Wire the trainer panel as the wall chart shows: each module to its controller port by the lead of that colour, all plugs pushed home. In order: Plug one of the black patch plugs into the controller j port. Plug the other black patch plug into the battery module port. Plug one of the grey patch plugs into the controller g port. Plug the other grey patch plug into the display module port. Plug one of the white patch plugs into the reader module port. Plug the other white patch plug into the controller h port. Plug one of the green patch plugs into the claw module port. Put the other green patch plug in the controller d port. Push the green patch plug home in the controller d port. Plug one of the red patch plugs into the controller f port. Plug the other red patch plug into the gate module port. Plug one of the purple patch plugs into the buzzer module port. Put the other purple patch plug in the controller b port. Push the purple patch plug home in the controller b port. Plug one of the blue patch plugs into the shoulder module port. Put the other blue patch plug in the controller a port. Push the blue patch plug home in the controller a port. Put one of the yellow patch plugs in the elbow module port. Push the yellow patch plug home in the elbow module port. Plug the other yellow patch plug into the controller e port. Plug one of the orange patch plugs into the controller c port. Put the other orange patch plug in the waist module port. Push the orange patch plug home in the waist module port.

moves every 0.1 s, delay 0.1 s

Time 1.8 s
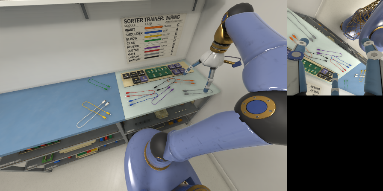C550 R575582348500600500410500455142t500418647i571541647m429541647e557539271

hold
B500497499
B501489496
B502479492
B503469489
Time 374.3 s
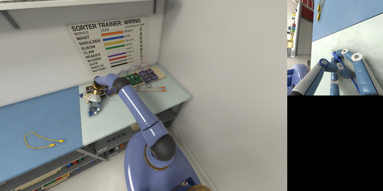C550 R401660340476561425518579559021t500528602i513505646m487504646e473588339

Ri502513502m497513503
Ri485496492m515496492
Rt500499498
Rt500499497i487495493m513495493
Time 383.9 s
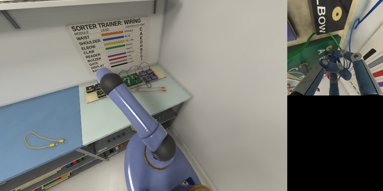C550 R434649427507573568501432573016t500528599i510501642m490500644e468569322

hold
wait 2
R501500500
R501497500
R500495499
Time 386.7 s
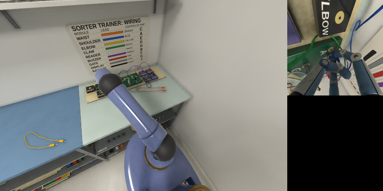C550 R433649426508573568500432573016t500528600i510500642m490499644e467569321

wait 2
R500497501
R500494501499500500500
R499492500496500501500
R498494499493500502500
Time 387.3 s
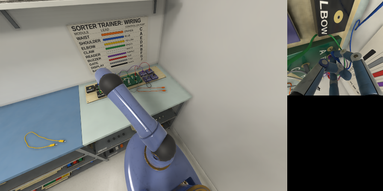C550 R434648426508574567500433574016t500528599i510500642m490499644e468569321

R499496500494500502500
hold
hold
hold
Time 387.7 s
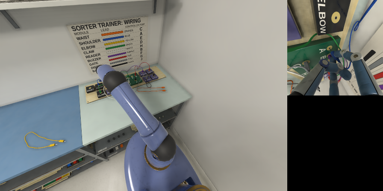C550 R433647426507578562501438578016t500528599i510500642m490499644e471568324

hold
R502501501504500499500
R503502502507500499500
R502502502506500500500
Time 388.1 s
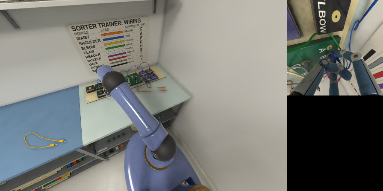C550 R433647426507576565501435576016t500528599i510500642m490499644e470568323

R501502501
R501503500
R500504500
R500504500
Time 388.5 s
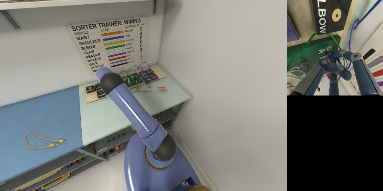C550 R434648426507574567501433574016t500528599i510500642m490499644e469568321

R500504500
hold
hold
hold
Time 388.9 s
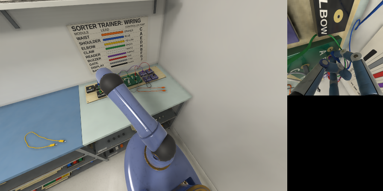C550 R434649426507574567501432574016t500528599i510500642m490499643e468569322

Ri485497491
Rt500500501m515498492
hold
Rt500500502
hold
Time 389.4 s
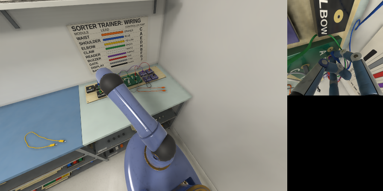C550 R434649426507574567501432574016t500528600i510500642m490499643e468569322

Ri486498492
Rt500500498
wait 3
R500503499
R500505499
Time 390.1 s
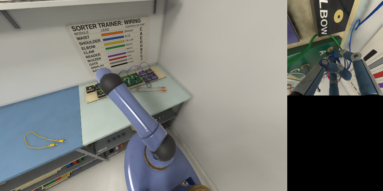C550 R434649426507574567501432574016t500528599i510500642m490499643e468569322

R500507499
R500508500
R500508499
R501509500
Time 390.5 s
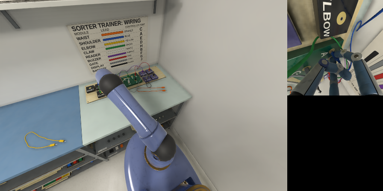C550 R433651426507573568501432574016t500528599i510501642m490500643e467570322

R501509500
R502507500
hold
hold
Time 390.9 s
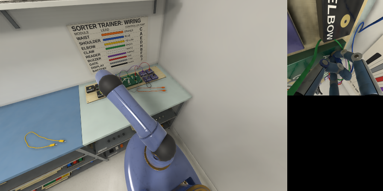C550 R434653426507573568501432574016t500528599i510502642m490500643e466571322

hold
R501500501
R502497502
hold
R501498501
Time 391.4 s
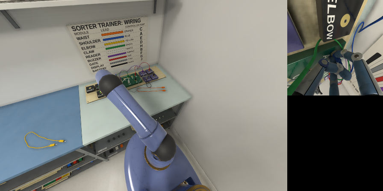C550 R434653426507574567501433574016t500528599i511501642m490499643e467570321

hold
hold
Rt500500499i503503499m495503500
Ri506504499m494504499
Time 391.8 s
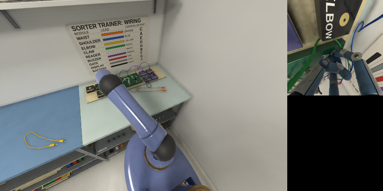C550 R434653426507574567501433574017t500528599i511500642m491498643e467570322

hold
Rt500500501i506504499m494504499
Ri506505502m493506503
Rt500500502i502505504m497506504
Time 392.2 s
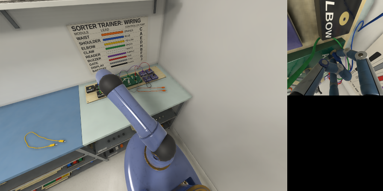C550 R434653426507574567501433574025t500528599i517504640m484502641e467570322

Rt500500502i497503502m501505503
Rt500500502i495501502m502503502
Rt500500502i497501502
Rm501501501
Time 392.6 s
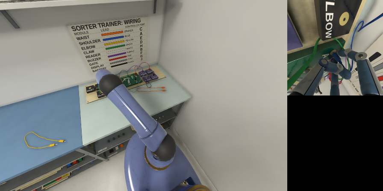C550 R434653426507574567501433574028t500528601i516508644m483508645e467570322

Ri501501502
hold
R501499500
R500495500i500500501
R499490499
R499488499
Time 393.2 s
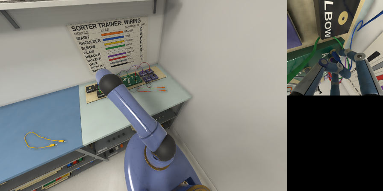C550 R434651426507574567501433574028t500528602i517509647m484509646e467570321

R499489499
R499493499
hold
hold
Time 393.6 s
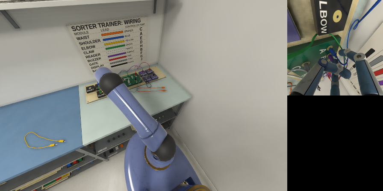C550 R434648425507574567501433574028t500528602i517509647m484509646e468568321

hold
Ri489494496m511494496
Ri487493493m513493493
Ri487493493m513493493
Ri487493492m512493492
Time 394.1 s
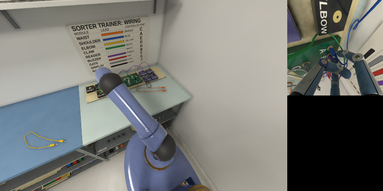C550 R434648425507574567501433574018t500528602i510505644m491505644e468568321

Ri487494491m513494491
Ri487495492
Rt500500498i487497492m512496492
Rt500500497m512497493
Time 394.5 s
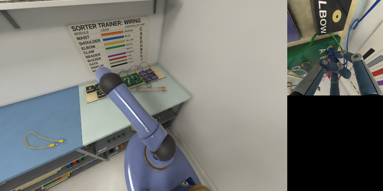C550 R434648426507574567501432574014t500528601i509502642m492502641e468568321

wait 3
R500500501
R500501502
R500503502
R500505501
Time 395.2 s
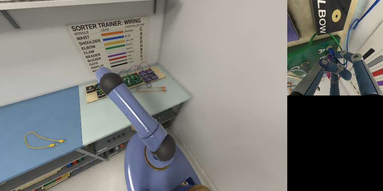C550 R433648426507574567501432574014t500528599i508502642m492502641e468568321

R500505500
hold
hold
R501507500
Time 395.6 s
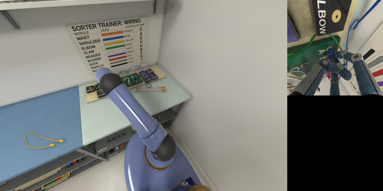C550 R433648426507573568501432574014t500528600i508503642m492502641e468569321

R501510500
R500511499
R500510499t500500501e500503503
Rm512494493
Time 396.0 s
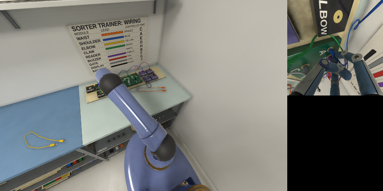C550 R433649426507573568501432573016t500528599i508505642m492504641e467569322

R500509500t500500502i488493493
hold
hold
R500508501t500500498
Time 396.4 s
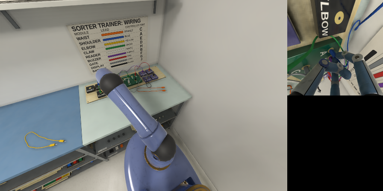C550 R433650426507573568501432573016t500528602i508506642m491505642e468569322

R501509502
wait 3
R501501502
R501494502
R501494502
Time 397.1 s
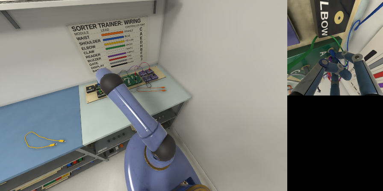C550 R433650427507573568501432573016t500528599i508505642m491504642e468569322

hold
Rt500500502
Rt500499500m512499494
Rt500499499
hold
R500498499i487499493
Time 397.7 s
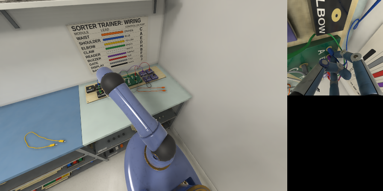C550 R434648427507574567501433574014t500527599i509501642m492500641e469569322

R501497499
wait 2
R500498499
hold
Rt500501502i506504499m493504500
